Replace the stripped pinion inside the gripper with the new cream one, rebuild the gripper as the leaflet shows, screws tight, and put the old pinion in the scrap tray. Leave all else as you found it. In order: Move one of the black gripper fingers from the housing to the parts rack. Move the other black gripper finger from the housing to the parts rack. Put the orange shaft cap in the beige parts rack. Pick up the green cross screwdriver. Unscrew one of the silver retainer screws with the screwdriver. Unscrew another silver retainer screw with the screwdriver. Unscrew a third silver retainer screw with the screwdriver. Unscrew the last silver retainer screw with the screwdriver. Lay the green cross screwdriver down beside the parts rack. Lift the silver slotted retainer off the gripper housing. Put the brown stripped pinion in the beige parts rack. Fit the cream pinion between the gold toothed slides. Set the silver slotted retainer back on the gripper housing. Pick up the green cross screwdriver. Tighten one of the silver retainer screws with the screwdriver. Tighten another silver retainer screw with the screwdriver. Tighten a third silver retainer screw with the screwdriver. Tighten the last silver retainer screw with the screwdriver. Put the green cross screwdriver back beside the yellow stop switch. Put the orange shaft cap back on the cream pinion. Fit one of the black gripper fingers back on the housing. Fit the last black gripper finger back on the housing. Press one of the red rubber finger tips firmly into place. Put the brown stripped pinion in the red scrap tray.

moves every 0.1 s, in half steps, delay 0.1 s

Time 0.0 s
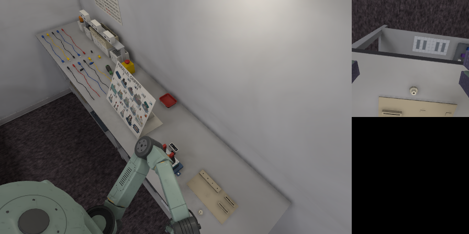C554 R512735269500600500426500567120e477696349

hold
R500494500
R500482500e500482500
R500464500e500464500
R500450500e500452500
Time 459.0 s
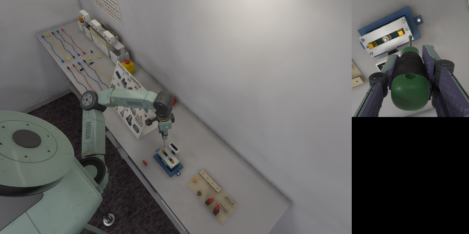C554 R492718383500600500480500598030e409686405

R500490500498518499500
R500490500500462500500
R498496499500418500500e479452478
R500500500500394500500
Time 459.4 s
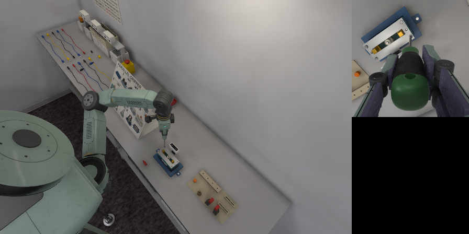C554 R492717383500600500479500598030e410687405

R500498500500390500500e481458479
R500498500500390500500
R499500502500392500500e489478487
R500500500500388500500e495496497
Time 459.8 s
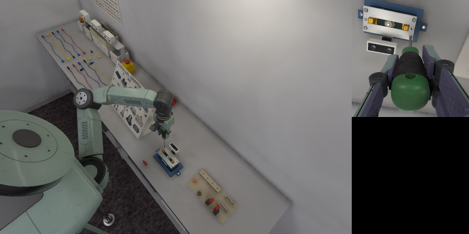C554 R492717383500600500416500554030e406677400

R500500500500390500500e500506503
R500500500500390500500e500502500
R500498500500392500500e500498500
R500498500500390500500e498496499
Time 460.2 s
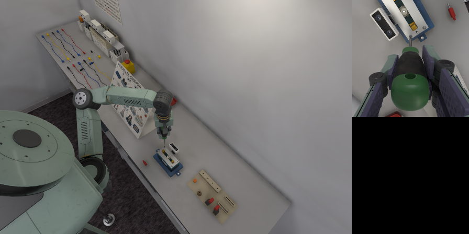C554 R491717383500600500402500479030e405677400

R500500500500388500500e500500500
R500502500500388500500e500502500
R500500500500388500500e501498498
R500498500500390500500e501498498
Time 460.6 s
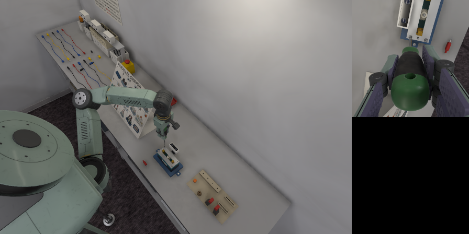C554 R492717383500600500447500415030e405677400

R500498500500390500500e502506504
R500500500500390500500e500500500
R500500500500390500500e500494497
R498500499500388500500e503500500
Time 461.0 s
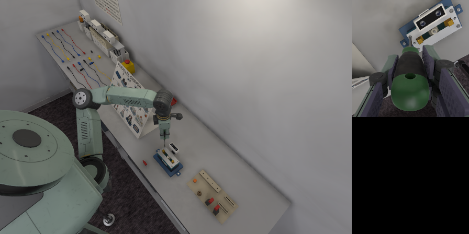C554 R492717383500600500523500403030e405677400

R500500500500388500500e500496497
R500500500499388502500e500496497
R500498500500392500500e500504503
R500500500500392500500e500504503
